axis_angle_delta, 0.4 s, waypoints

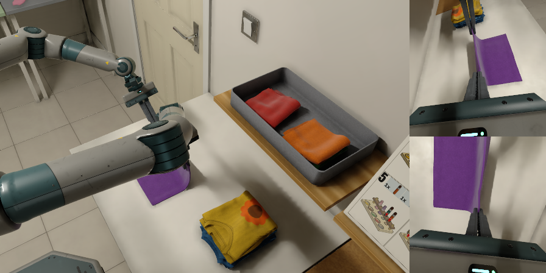R 682 -67 103, 14 -1 -99, 99 0 14, 3. L 680 146 115, 11 -64 -76, -99 0 -14, 3. Base. Camera 296 -793 1115, 37 58 -73, 84 -54 0

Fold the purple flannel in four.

right position: -3.6 0.1 0.1; rotation: 0.00 -1.00 0.00 9.2; gripper: 0.0
left position: -3.8 0.1 -0.1; rotation: 0.01 -1.00 0.01 9.5; gripper: 0.0
base: 0.0 0.0 0.0
